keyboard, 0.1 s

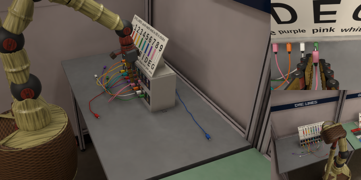R -22 721 1280, 15 99 6, 37 0 -93, 13. Base. Camera 1737, -1 52 85, 100 3 0

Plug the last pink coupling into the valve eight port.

> d4 f1 w1 x13
